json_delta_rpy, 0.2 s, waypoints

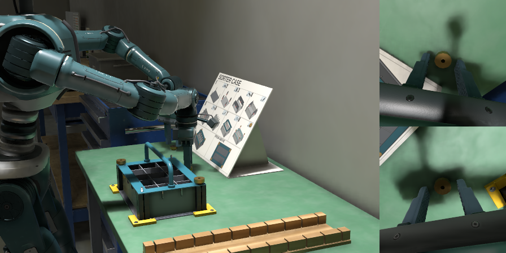R 475 48 30, 0 0 -100, -24 -97 0, 46. L 461 308 30, 0 0 -100, -61 79 0, 42. Base. Camera 247 -1567 529, 14 96 -23, 99 -15 -3

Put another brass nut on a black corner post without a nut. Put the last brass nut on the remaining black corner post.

{"right": {"position": {"x": -0.3, "y": 0.3, "z": -13.8}, "rotation": {"roll": 0.1, "pitch": -0.1, "yaw": 0.0}, "grip": 0.37}, "left": {"position": {"x": -0.8, "y": 0.6, "z": -13.5}, "rotation": {"roll": 0.0, "pitch": -0.1, "yaw": 0.0}, "grip": 0.36}, "base": {"forward": 0.0, "left": -0.2, "turn_left": 0.0}}
